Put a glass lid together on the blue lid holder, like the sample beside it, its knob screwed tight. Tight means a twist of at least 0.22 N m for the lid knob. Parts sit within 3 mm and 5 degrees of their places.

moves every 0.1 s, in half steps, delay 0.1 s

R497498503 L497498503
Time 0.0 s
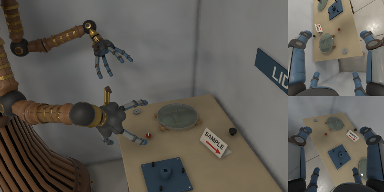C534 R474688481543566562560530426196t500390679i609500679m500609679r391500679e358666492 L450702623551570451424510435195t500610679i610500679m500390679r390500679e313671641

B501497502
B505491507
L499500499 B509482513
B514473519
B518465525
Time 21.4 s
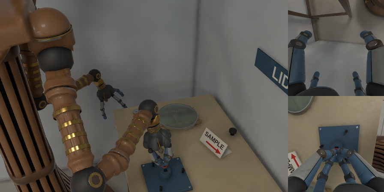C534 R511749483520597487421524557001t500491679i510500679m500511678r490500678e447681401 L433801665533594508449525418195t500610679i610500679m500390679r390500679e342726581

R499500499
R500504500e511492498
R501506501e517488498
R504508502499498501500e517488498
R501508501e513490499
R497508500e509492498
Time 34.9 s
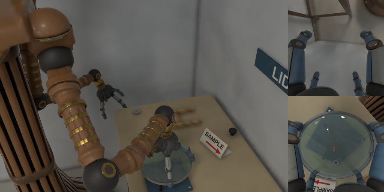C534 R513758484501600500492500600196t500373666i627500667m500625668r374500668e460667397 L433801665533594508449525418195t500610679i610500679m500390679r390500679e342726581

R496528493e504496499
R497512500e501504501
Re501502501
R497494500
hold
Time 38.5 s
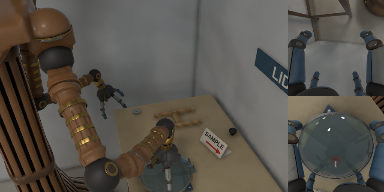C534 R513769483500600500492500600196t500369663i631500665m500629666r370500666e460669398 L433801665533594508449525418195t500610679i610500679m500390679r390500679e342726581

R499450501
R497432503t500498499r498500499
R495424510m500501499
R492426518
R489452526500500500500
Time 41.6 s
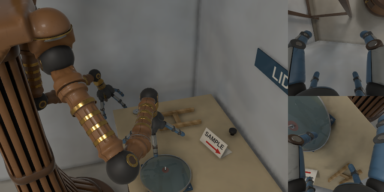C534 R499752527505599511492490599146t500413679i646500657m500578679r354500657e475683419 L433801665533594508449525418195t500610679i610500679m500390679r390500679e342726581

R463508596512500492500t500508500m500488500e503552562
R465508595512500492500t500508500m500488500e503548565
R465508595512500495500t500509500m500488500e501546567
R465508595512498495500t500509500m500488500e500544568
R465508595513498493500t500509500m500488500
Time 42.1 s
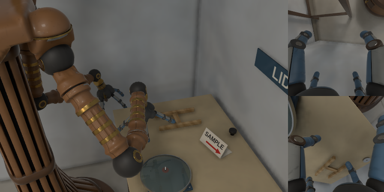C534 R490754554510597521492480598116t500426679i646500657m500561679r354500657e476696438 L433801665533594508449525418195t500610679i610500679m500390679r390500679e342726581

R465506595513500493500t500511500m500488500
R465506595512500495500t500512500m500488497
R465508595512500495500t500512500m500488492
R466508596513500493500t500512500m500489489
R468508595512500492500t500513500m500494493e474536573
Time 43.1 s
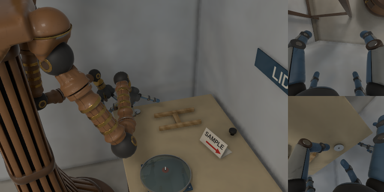C534 R473759603517592535489467594053t500463668i646500657m500535665r354500657e468714478 L433801666533594508449525418195t500610679i610500679m500390679r390500679e342726581

Rt500501501i497500502m500495498r501500501
Rt500499501i499500500m501500500r500501500
Rt500501499m500499499
Rt500501497i502500499m500502501
Rm500502501
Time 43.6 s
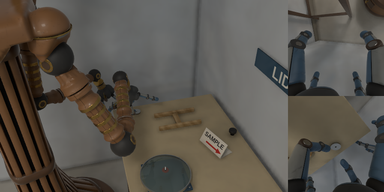C534 R473759605517592536489465593051t500464667i645500658m500534664r354500657e467714477 L433801666533594508449525418195t500610679i610500679m500390679r390500679e342726581

hold
R500500497
hold
hold
hold
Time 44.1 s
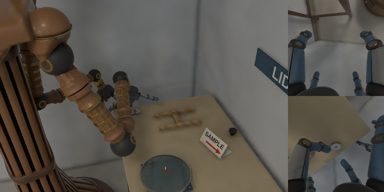C534 R473759605517592536489465593052t500465665i645500658m500536665r354500657e468714477 L433801666533594508449525418195t500610679i610500679m500390679r390500679e342726581

R504502507496500501500
R509504516490500504500
R510508520483500508500e495506562
R508512520477500510500e500500574
R506518519473500512500
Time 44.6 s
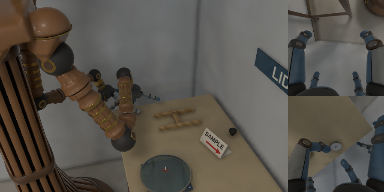C534 R475762608512596524491477597052t500465665i645500658m500536665r354500658e468714489 L433801666533594508449525418195t500610679i610500679m500390679r390500679e342726581

R509522516473500512500
R508524512474500513500
R505524509475500512500
R501528504484500506500
R500532500493500504500
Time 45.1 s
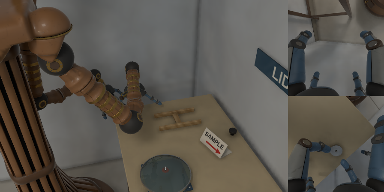C534 R476769611501600500492500600052t500465665i645500658m500536665r354500658e475707507 L433801666533594508449525418195t500610679i610500679m500390679r390500679e342726581

R500528497
R500520497
R499512499
hold
hold
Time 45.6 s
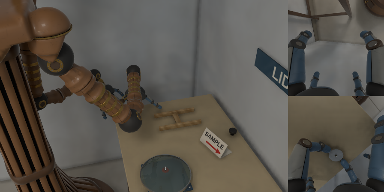C534 R476774611500600500492500600052t500465665i645500658m500536665r354500658e474708507 L433801666533594508449525418195t500610679i610500679m500390679r390500679e342726581

hold
Rt500504498m500495498
Rt500510498m500489498
Rt500501500m500497499r501500501
Rt500497500m500502498r500499500
Rm500497498
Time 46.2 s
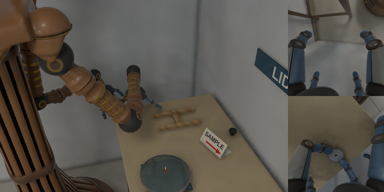C534 R476774611500600500492500600041t500470664i645500658m500530664r354500658e474708507 L433801666533594508449525418195t500610679i610500679m500390679r390500679e342726581

Rt500500499i498500501m500492496r502500502
Rt500503499i494500505m500490496r506500505
Rt500504499i501500499m500498501r500500499
Rt500499499m500502501r498500498
Rt500501498i506500495m500498499r498500498
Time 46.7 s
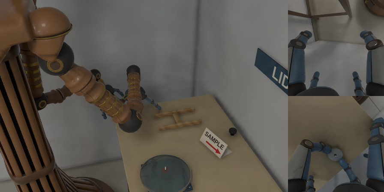C534 R476774611500600500492500600038t500468663i640500663m500526662r358500661e474708507 L433801666533594508449525418195t500610679i610500679m500390679r390500679e342726581

Rt500504498i500500499m500493497r505500505
Rt500505498i495500504r508500506
Rt500505498i492500506m500493497r508500506
Rt500506497i492500506m500492496r509500507
R500496497i492500506r505500503
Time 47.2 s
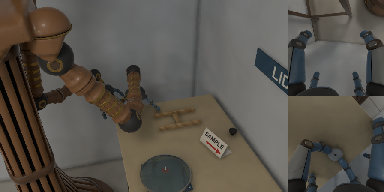C534 R476774611500600500492500600038t500468663i636500666m500525662r368500669e474708507 L433801666533594508449525418195t500610679i610500679m500390679r390500679e342726581

R500488497i492500505r502500501
R499478499i492500505m500491495
R499468499i492500505r498500499
R500454494i492500505
R502434487i493500504e520488498
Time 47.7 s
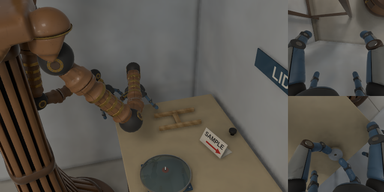C534 R476767611500600500492500600038t500469663i625500673m500526663r373500673e476707507 L433801666533594508449525418195t500610679i610500679m500390679r390500679e342726581

R507420472500502500500e522488488
R513422450500506500500e518494470
R517434430499506501500e535486449
R523452416499506501500i498500501e555470430
R528470406499508501500e566456415
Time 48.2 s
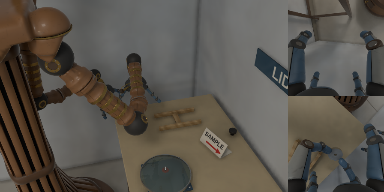C534 R480749597501600501497499600038t500469663i620500676m500525663r371500671e484703495 L433801666534594508449525418195t500610679i610500679m500390679r390500679e342726581

R528484401499508501500e568446405
R527492399497508503500e566436401
R526498398497510503500e561428401
R527500396497510503500e533446399
R528500398497508503500e500472400
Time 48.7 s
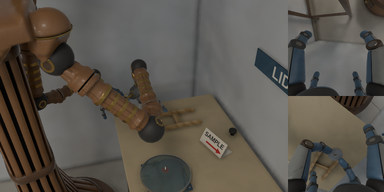C534 R488747569501600501505499600038t500469663i619500676m500525663r371500671e498688466 L433801666533594508449525418195t500610679i610500679m500390679r390500679e342726581

R527498399497508503500
R525500401499508501500
R528500401499508501500
R528500401499508501500
R527500402499508501500
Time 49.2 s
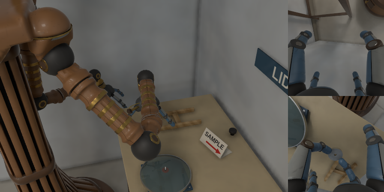C534 R496747542500600501513499599038t500469663i619500676m500525663r371500671e490683437 L433801665533594508449525418195t500610679i610500679m500390679r390500679e342726581

R525498403497508500500
R527498402497510500500
R525500403499510501500
R527498402499508501500
R525498403500508500500
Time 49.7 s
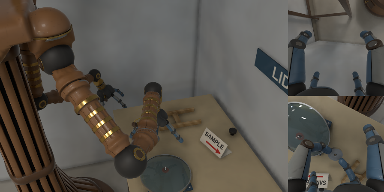C534 R504747514500600500521500598038t500469663i619500676m500525663r371500671e477675413 L433801665533594508449525418195t500610679i610500679m500390679r390500679e342726581

R525500403500508500500
R525502403497506500500
R527506408497506500500
R525510415
R516514431
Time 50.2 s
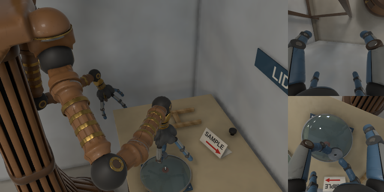C534 R512749488500600500527500596038t500469663i619500676m500525663r371500671e463665397 L433801665533594508449525418195t500610679i610500679m500390679r390500679e342726581

R509520459e485482481
R504518483e505480490
R500508497e510486496
hold
hold
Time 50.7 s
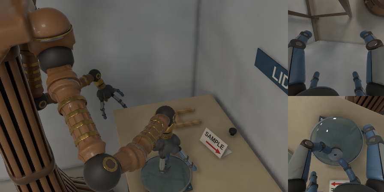C534 R513752483500600500527500596038t500469663i619500676m500525663r371500671e462662394 L433801665533594508449525418195t500610679i610500679m500390679r390500679e342726581

Ri499500500m500490494
R497498500
hold
R496498501t500505497i498500501
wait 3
R497500503
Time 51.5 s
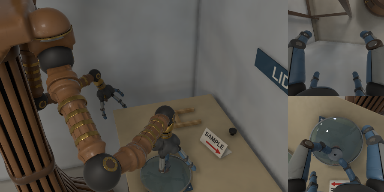C534 R513752482500600500527500596038t500468663i616500677m500525663r371500671e461662394 L433801665533594508449525418195t500610679i610500679m500390679r390500679e342726581

R500502506501500499500
R500504508
R500506506
R497508503
R497508500
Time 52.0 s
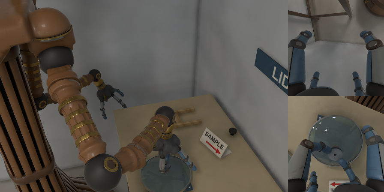C534 R513754484500600500527500596038t500468663i616500677m500525663r371500671e462663395 L433801665533594508449525418195t500610679i610500679m500390679r390500679e342726581

R499508501
R497508503
R496508501
R497508500
R497508500
